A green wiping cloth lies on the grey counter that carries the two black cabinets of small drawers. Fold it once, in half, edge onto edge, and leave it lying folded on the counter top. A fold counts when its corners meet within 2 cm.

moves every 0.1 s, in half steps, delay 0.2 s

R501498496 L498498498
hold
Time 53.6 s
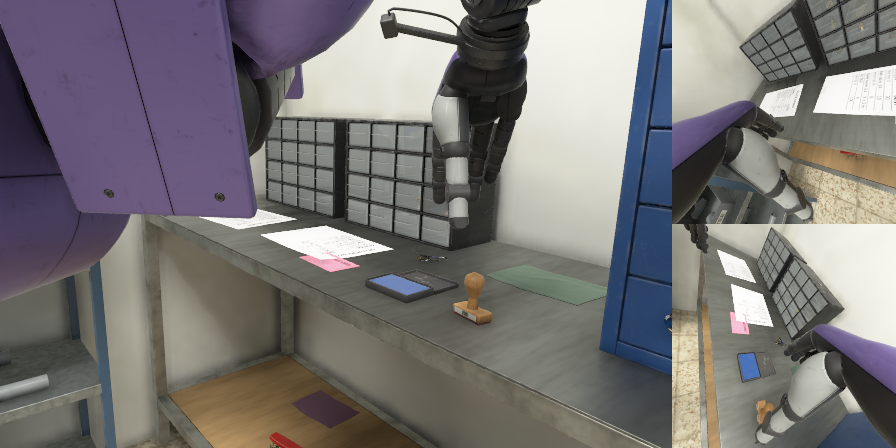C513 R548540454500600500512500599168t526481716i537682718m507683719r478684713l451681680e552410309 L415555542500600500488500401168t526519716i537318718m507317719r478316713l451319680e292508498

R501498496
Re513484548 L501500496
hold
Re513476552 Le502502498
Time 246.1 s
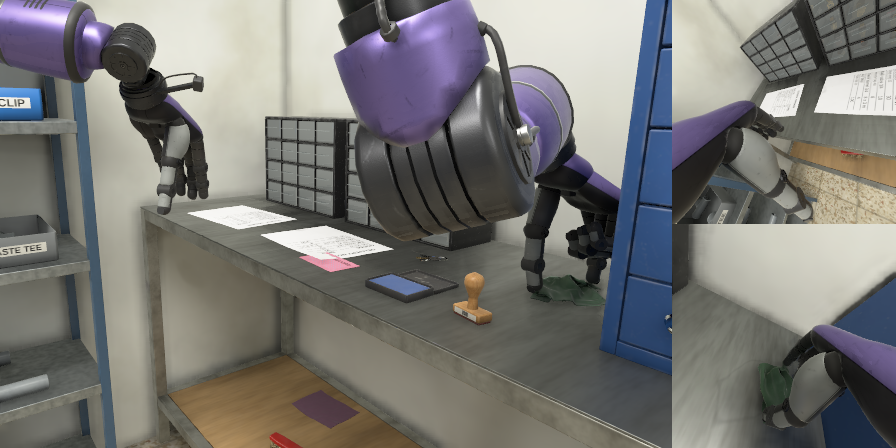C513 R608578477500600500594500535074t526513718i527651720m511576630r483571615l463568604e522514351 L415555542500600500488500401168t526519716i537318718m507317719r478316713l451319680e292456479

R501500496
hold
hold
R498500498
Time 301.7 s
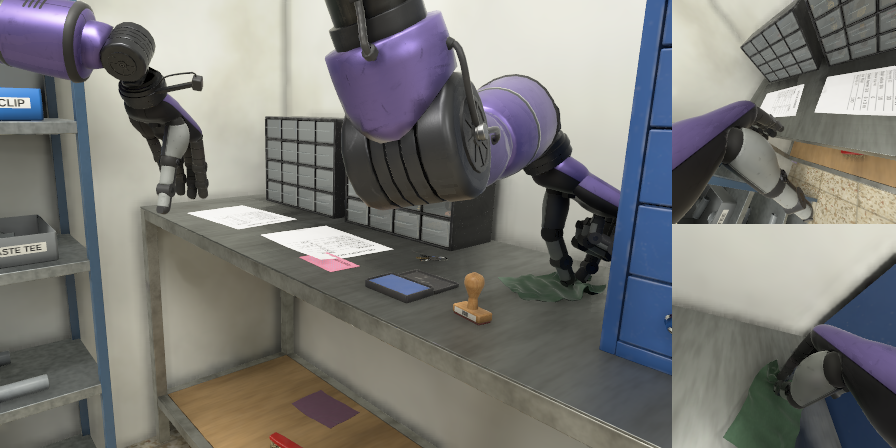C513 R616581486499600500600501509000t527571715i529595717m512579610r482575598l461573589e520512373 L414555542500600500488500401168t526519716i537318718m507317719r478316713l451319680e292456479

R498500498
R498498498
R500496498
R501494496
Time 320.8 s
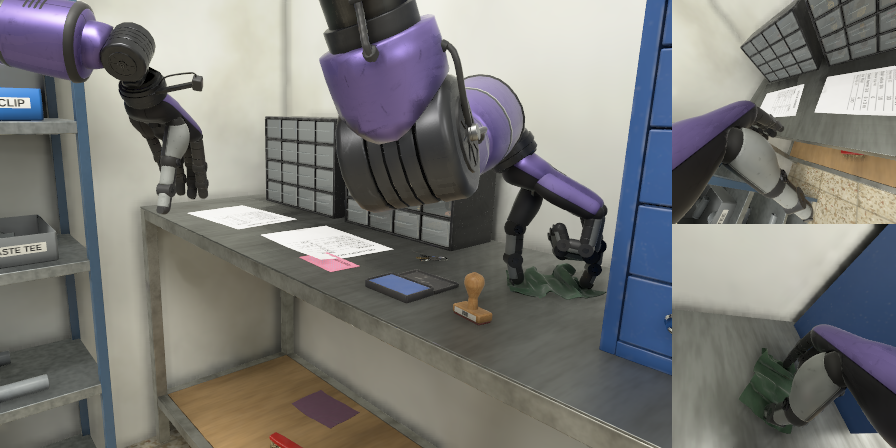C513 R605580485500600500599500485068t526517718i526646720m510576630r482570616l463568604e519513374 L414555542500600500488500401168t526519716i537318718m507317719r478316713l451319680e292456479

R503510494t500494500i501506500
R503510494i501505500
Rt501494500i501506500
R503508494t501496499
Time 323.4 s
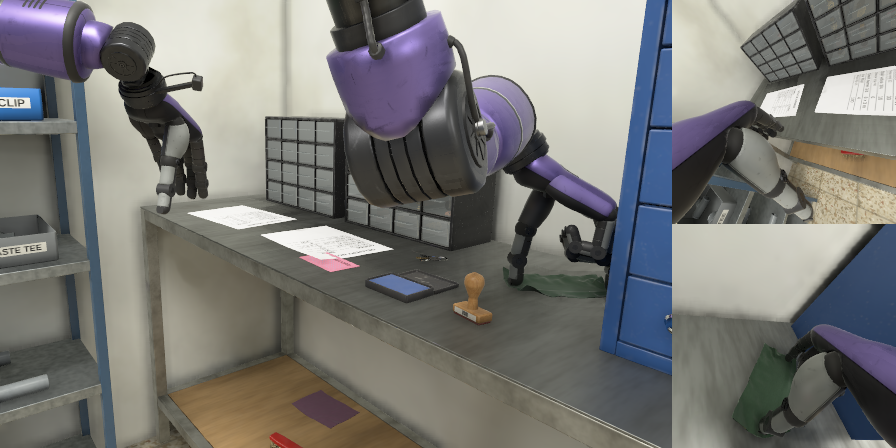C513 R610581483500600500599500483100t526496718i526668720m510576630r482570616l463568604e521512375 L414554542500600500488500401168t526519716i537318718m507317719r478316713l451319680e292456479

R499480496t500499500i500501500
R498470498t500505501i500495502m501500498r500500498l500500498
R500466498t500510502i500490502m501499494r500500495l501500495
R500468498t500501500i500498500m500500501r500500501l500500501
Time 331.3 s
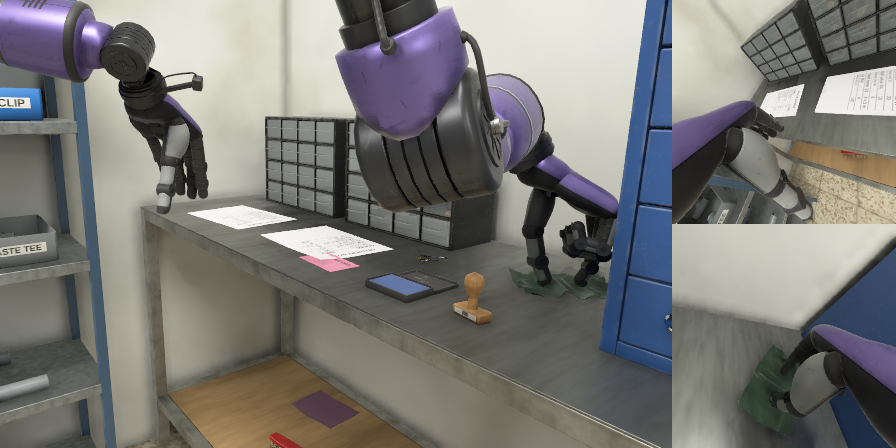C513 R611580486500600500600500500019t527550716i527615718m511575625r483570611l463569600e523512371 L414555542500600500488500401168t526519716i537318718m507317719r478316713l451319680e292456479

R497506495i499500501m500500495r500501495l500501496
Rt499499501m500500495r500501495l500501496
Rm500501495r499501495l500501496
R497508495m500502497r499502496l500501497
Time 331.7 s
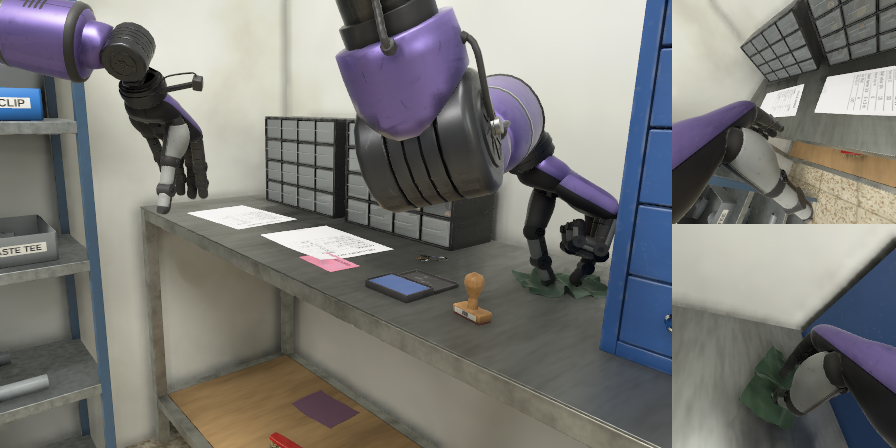C513 R611580486500600500600500500010t527556716i528609717m512575617r483571605l463571595e523512371 L414555542500600500488500401168t526519716i537318718m507317719r478316713l451319680e292456479

Rt500498501i499501501r499503499l500501499
R497510495i499502501m499501503r500502502l501499502
Rt500497501i499503501m499500506r500500504l501498504
Rm500499507r500499505l501498505
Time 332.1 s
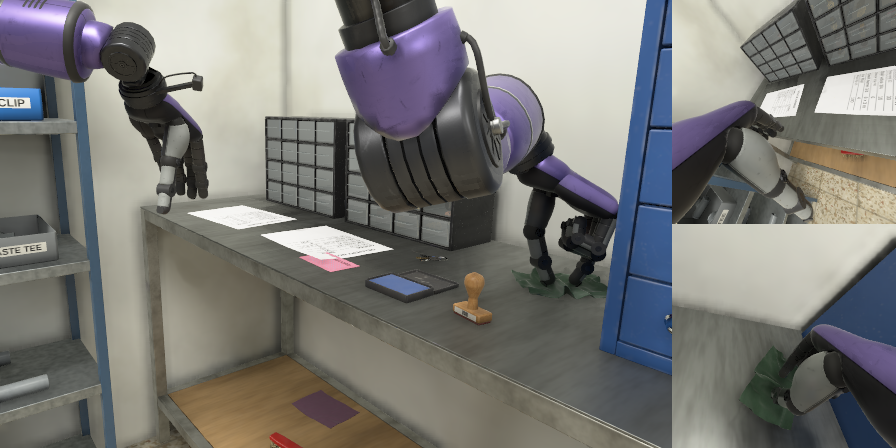C513 R611580486500600500600500500011t527556716i528609718m512577612r482573601l462572591e523512371 L414555542500600500488500401168t526519716i537318718m507317719r478316713l451319680e292456479

Rm500499507r500498505l501499505
Rm500500506r500499505l501499504
Rt500497501i499503501
Rm500500504r500499503l500499503
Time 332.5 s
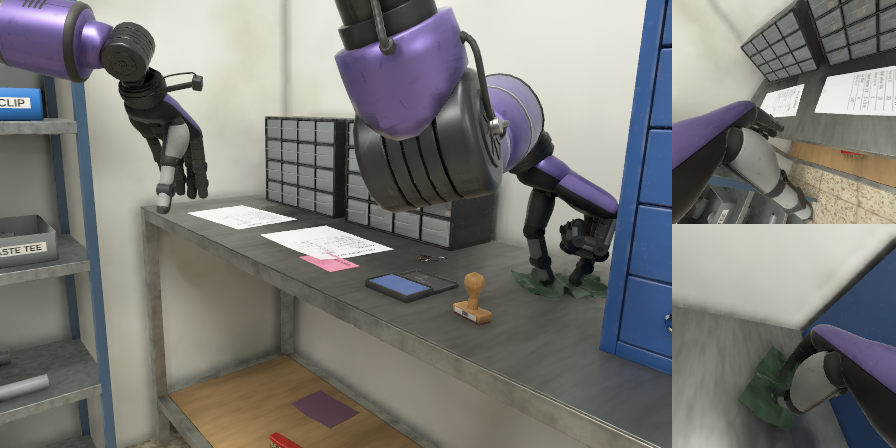C513 R610580486500600500600500501011t527555717i527610718m511576621r483572608l463570598e523512371 L414555542500600500488500401168t526519716i537318718m507317719r478316713l451319680e292456479

Ri499502501m499500507r500499506l500499505
R499510494t500501500m499500505r500499505
Rt500505499i500498500m500501498r500501498l501501498
Rt500507499i500496499m500499494r500500495l502501495
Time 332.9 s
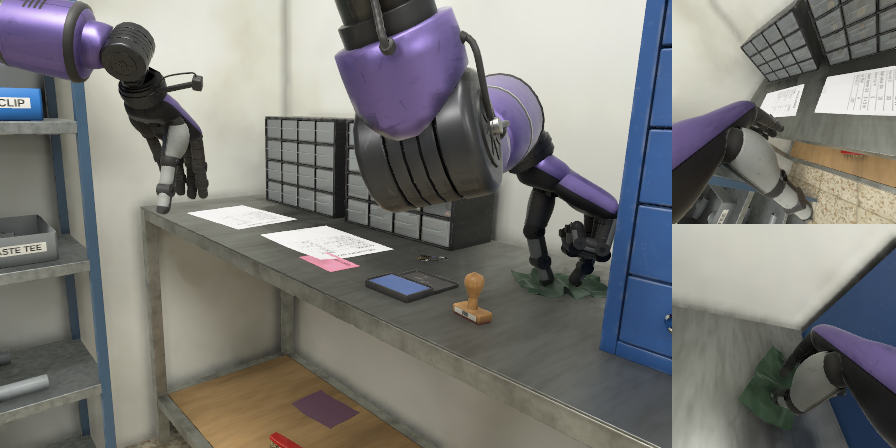C513 R610580486499600500600501501012t527554717i527609718m511575628r483570614l462568603e523512371 L414555542500600500488500401168t526519716i537318718m507317719r478316713l451319680e292456479

Rt500507499i500495499m500500494r500500495
Rt500506499i500495499m500500494r500501495l501501496
Rt500506499i500495499m500500495r500501495l501501496
Rt500505499i500495499m500500495r500501495l500501496
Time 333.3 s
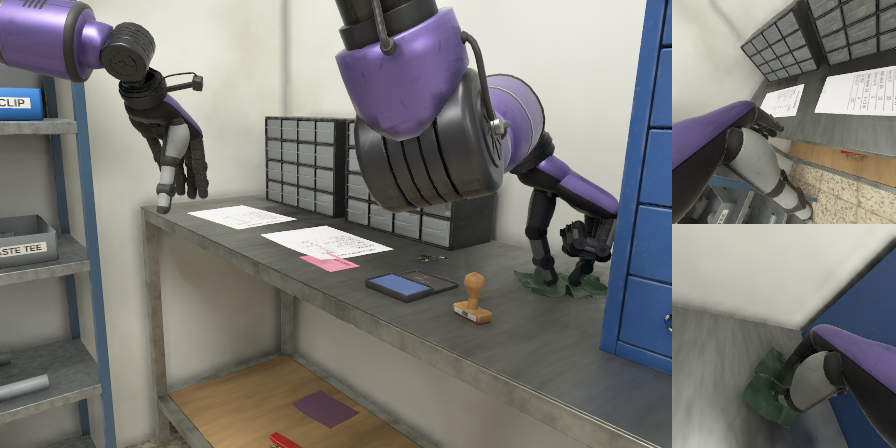C513 R611580486499600500600501500003t527561716i528605717m511576622r483571609l464569599e523512371 L414555542500600500488500401168t526519716i537318718m507317719r478316713l451319680e292456479

Rt500505499i500496499m500500495r499501495l500501496
Rm500500495r499501495l500501496
Rt500505499i500498500m500501495r499501496l500501496
Ri500498500m500501496r500502497l500501497
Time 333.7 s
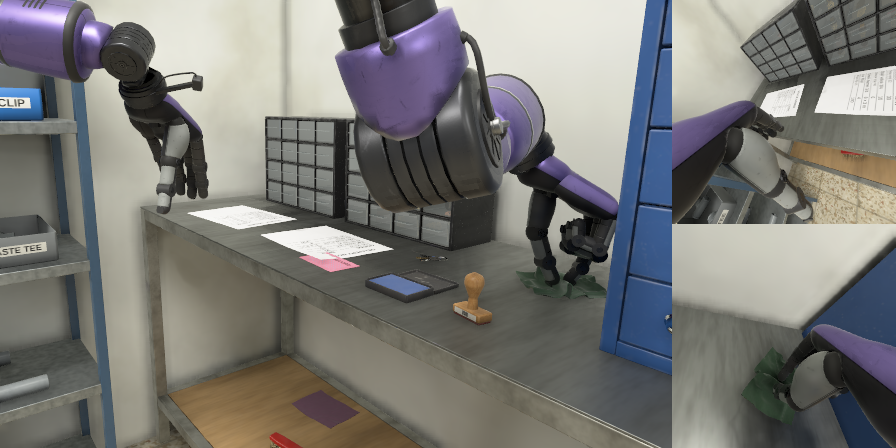C513 R610581486499600500600501500000t527566715i528599716m511576615r483572603l463571593e523512371 L414555542500600500488500401168t526519716i537318718m507317719r478316713l451319680e292456479

R501508496t500505499i500496500m500502497l500501498
Rt500505499i500496499r499503498l500501499
R496508497t501506499i501495499
hold
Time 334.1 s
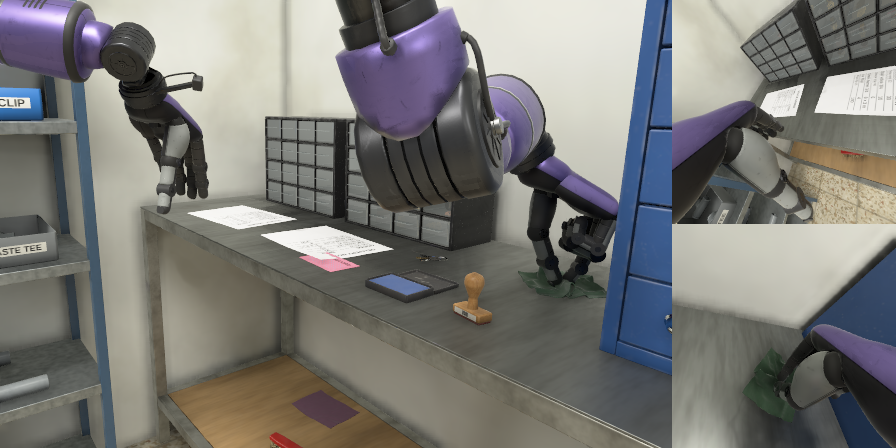C513 R611581486499600500600501500000t527570715i529596716m512578610r483574599l462573589e523512371 L414554542500600500488500401168t526519716i537318718m507317719r478316713l451319680e292456479

Rt501508498i501493498
hold
R496508497t501510497i501490497
Rt501513496i502488496
Ri502487496
Rt501514495
R496506497i502486495
Rt501515495
R496508497
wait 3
R500498498500500500500
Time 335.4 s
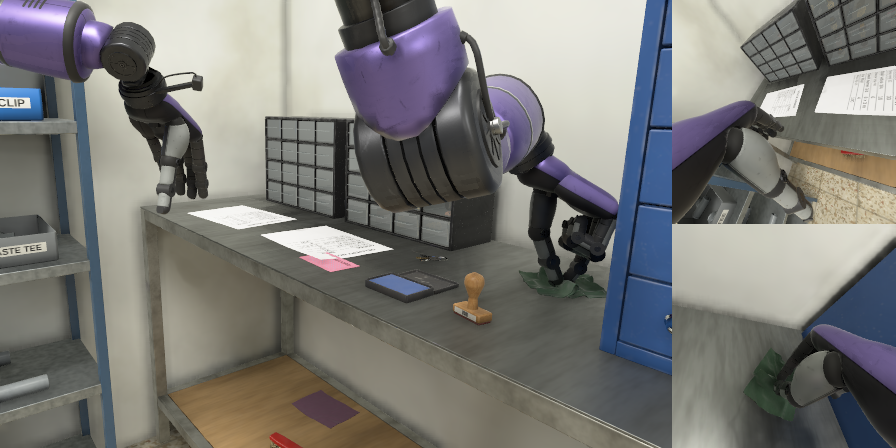C513 R611581486499600500600501500000t527571715i529596717m512578610r482575598l461573589e523512371 L414554542500600500488500401168t526519716i537318718m507317719r478316713l451319680e292456479

R498500498
R498504498
R497502495500500502500
R497500495
R498498498
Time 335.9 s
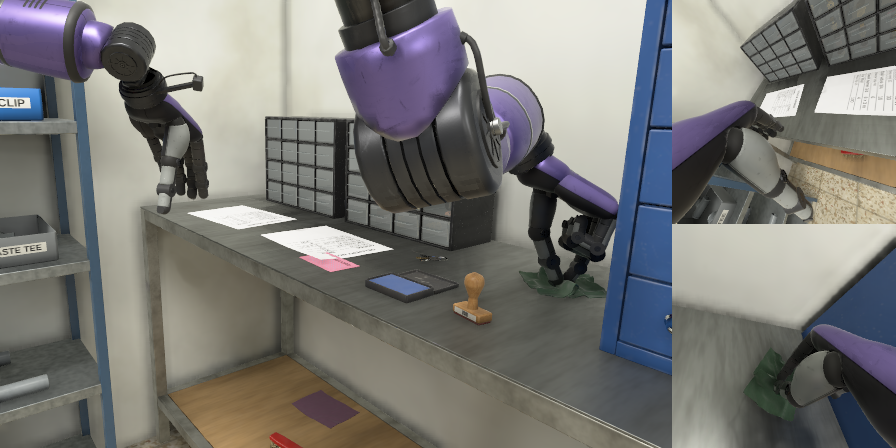C513 R610581486499600500600501500000t527571715i529596717m512578610r482575598l461573589e523512371 L414554542500600500488500401168t526519716i537318718m507317719r478316713l451319680e292456480

R498496498
R498494498
R500490498
R500490498
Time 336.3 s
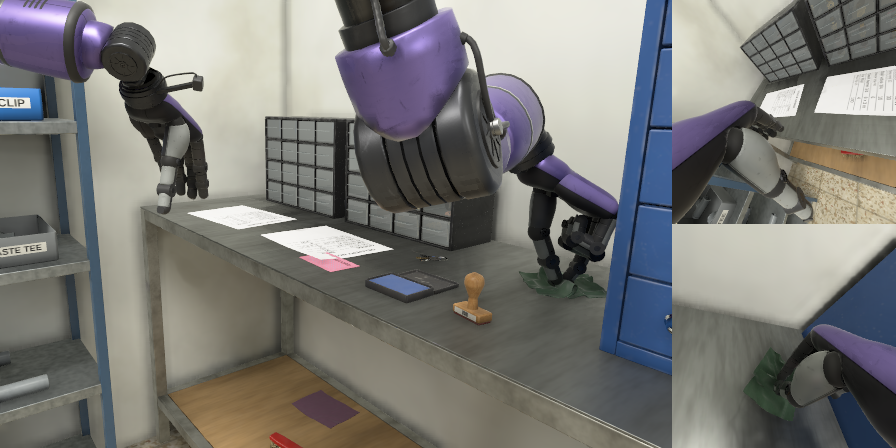C513 R610580486499600500600501500000t527571715i529596717m512578610r482575598l461573589e523512371 L414555542500600500488500401168t526519716i537318718m507317719r478316713l451319680e292456479

R500488498
R500488498
R500486498
R498486498
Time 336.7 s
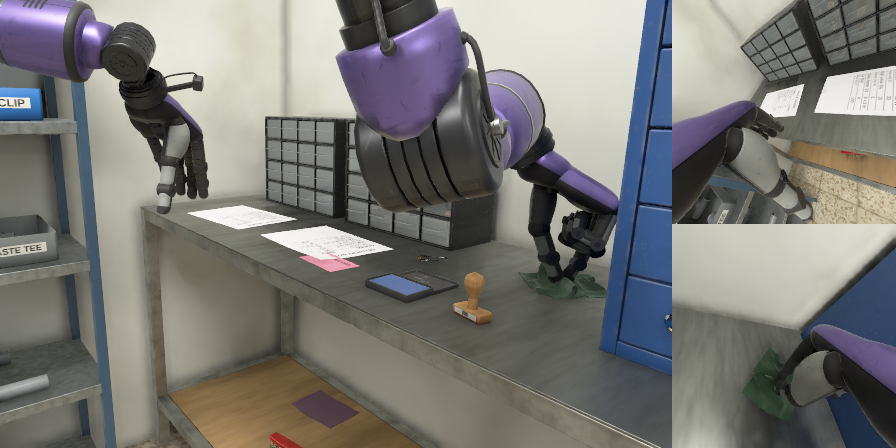C513 R610578486499600500600501500000t527571715i529596717m512578610r482575598l461573589e523512371 L414555542500600500488500401168t526519716i537318718m507317719r478316713l451319680e292456479

R498486498
hold
R501496496
hold
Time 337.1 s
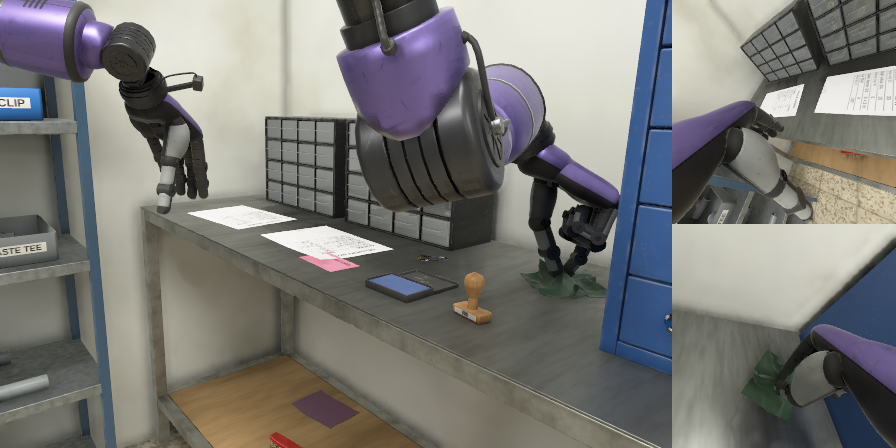C513 R610576486499600500600501500000t527571715i529596717m512578610r482575598l461573589e523512371 L414555542500600500488500401168t526519716i537318718m507317719r478316713l451319680e292456479

hold
hold
R498494498
R498488498
R500480498
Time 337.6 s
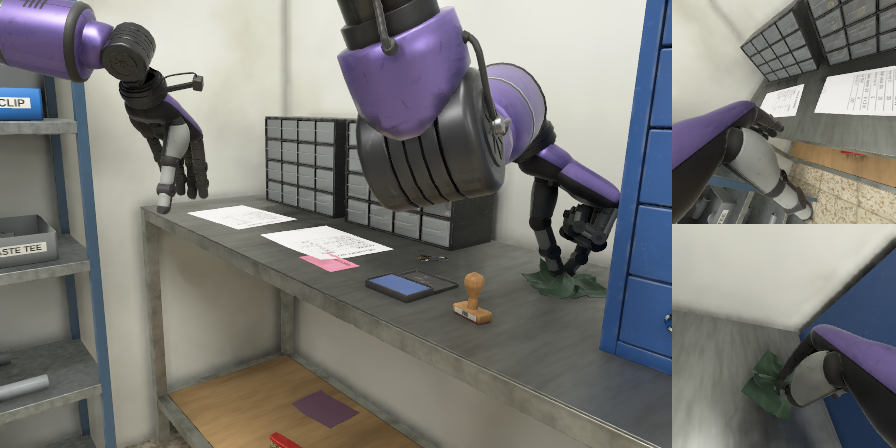C513 R610576486499600500600501500000t527571715i529596717m512578610r482575598l461573589e523512371 L414555542500600500488500401168t526519716i537318718m507317719r478316713l451319680e292456479

R500476498
R498468500
R498464500
R496462499
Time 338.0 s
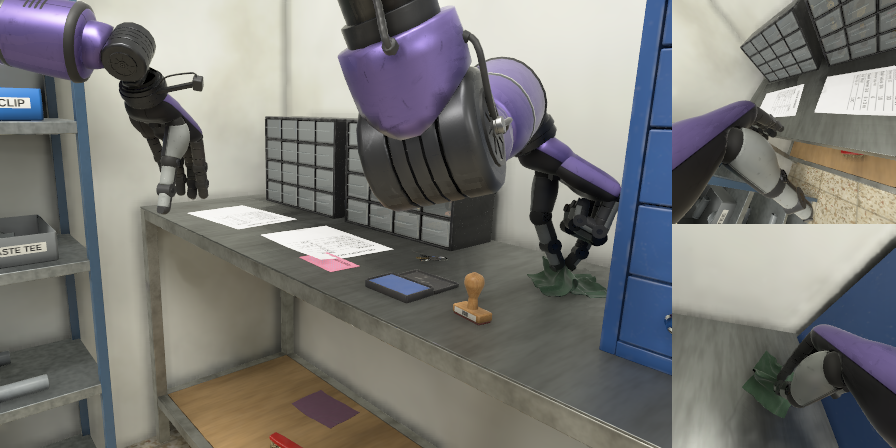C513 R610572486499600500600501500000t527571715i529596717m512578610r482575598l461573589e524511371 L414555542500600500488500401168t526519716i537318718m507317719r478316713l451319680e292456479

R496464499
R494464499
R492464501
R486466502e509488536
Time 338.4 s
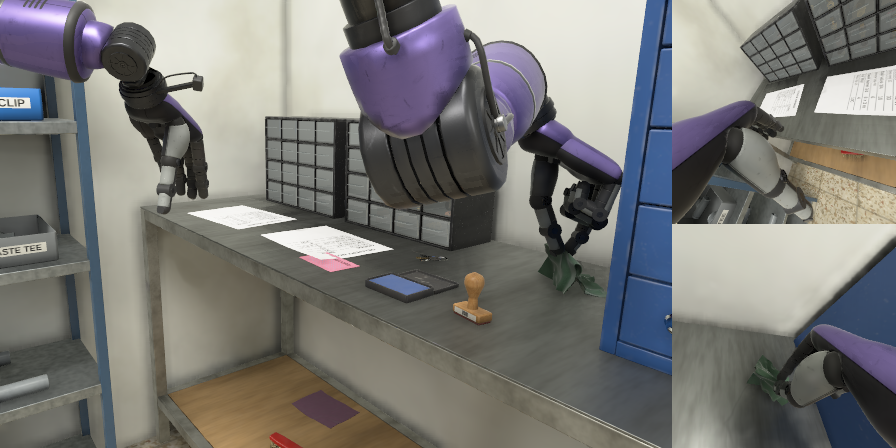C513 R610565486499600500600501500000t527571715i529596717m512578610r482575598l461573589e524511372 L414555542500600500488500401168t526519716i537318718m507317719r478316713l451319680e292456480

R481470503e507488535
R479476503
R481482503
R484490502
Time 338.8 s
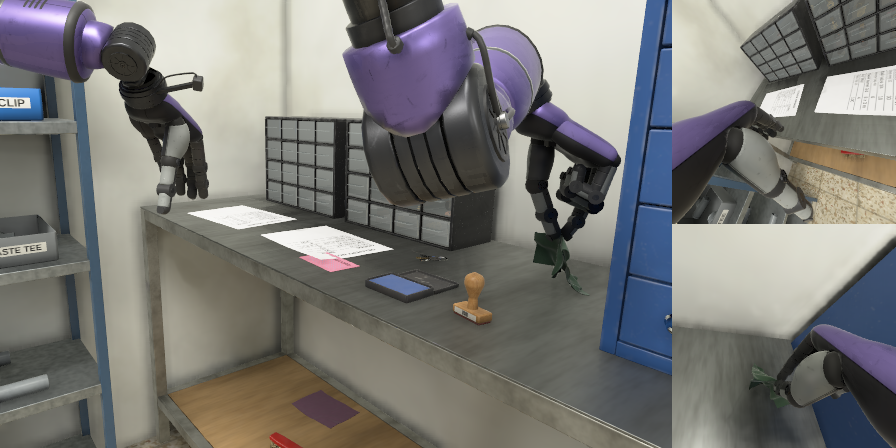C513 R607558487499600500600501500000t527571715i529596717m512578610r482575598l461573589e525511373 L414555542500600500488500401168t526519716i537318718m507317719r478316713l451319680e292456480

R488494500
hold
hold
hold
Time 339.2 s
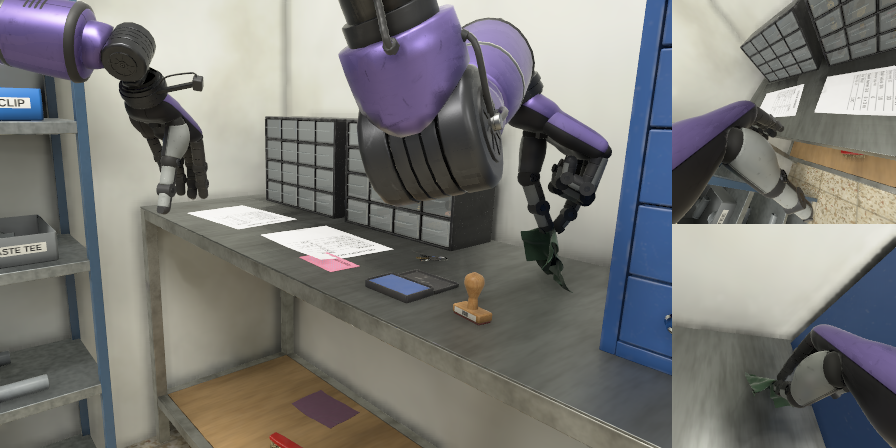C513 R603555488499600500600501500000t527571715i529596717m512578610r482575598l461573589e524511374 L414555542500600500488500401168t526519716i537318718m507317719r478316713l451319680e292456479

R498498498
hold
hold
hold
hold
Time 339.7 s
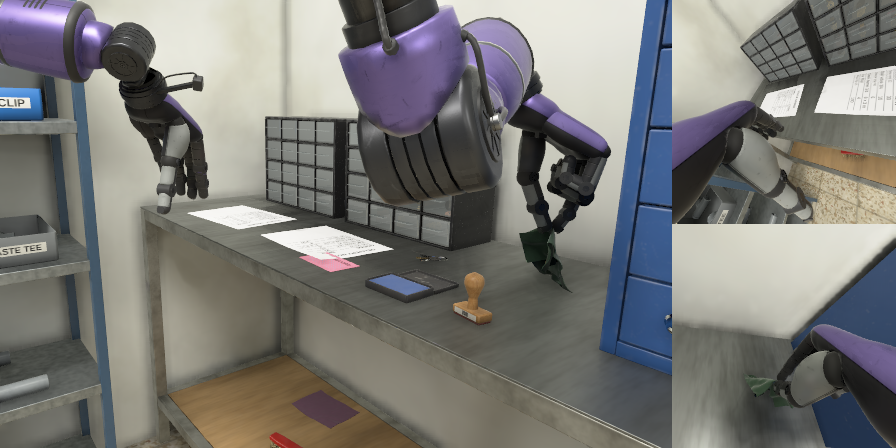C513 R603555488499600500600501500000t527571715i529596717m512578610r482575598l461573589e524511374 L414555542500600500488500401168t526519716i537318718m507317719r478316713l451319680e292456479

hold
hold
hold
hold
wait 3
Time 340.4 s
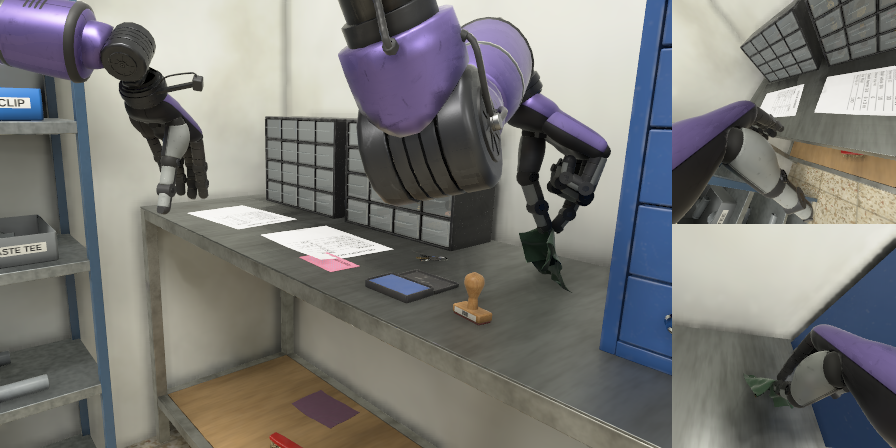C513 R603555488499600500600501500000t527571715i529596717m512578610r482575598l461573589e524511374 L414555542500600500488500401168t526519716i537318718m507317719r478316713l451319680e292456479

hold
hold
hold
hold
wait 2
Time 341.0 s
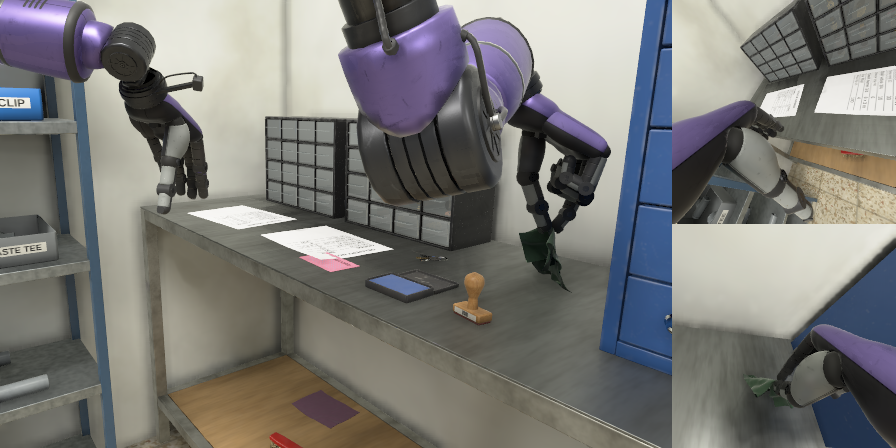C513 R603555488499600500600501500000t527571715i529596717m512578610r482575598l461573589e524511374 L414555542500600500488500401168t526519716i537318718m507317719r478316713l451319680e292456479

hold
hold
hold
hold
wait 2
